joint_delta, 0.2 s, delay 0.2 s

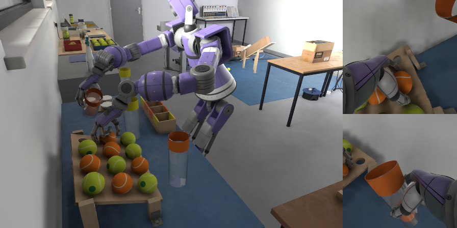R joints 97 2 -70 62 45 -68 52, 643 102 188, -2 16 -99, 99 16 0, 68, tips 16 4 124, 23 87 125, 6 87 125, -10 43 56. L joints 95 57 -80 85 55 -55 46, 615 336 132, 0 0 -100, -99 -16 0, 75, tips 15 -2 124, 24 -92 126, 6 -92 126, -10 -40 66. Torso joints 454. Base. Camera 699 1194 668, -35 -81 -46, -92 39 0

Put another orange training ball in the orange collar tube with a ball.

R500500500500500499500485t501531497i499485499m500488498r500500500 L500500500499500499500467t502474498i499514500m500514499r500500498
